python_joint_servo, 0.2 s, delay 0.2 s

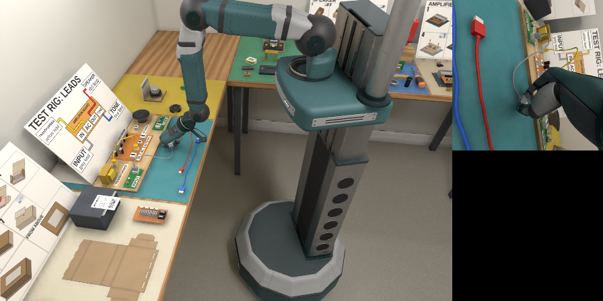R joints 18 75 107 -47 -41, 531 -164 815, 11 -45 -89, 97 23 0, 8, tips 15 29 124, 16 61 126, 6 43 72. Torso joints 830. Base. Camera 425 836 1711, -9 -72 -69, -99 14 -2
arm.servo_j([0.315, 1.313, 1.873, -0.827, -0.714])
arm.gripper.move(0.008)
arm.move_thumb(0.015, 0.029, 0.124)
arm.move_index(0.016, 0.061, 0.126)
arm.move_middle(0.006, 0.043, 0.072)
torso.move(0.830)
base.move(0.000, 0.000, 0.000)

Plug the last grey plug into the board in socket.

arm.servo_j([0.298, 1.397, 1.884, -1.075, -0.973])
arm.gripper.move(0.006)
arm.move_thumb(0.015, 0.030, 0.124)
arm.move_index(0.016, 0.059, 0.124)
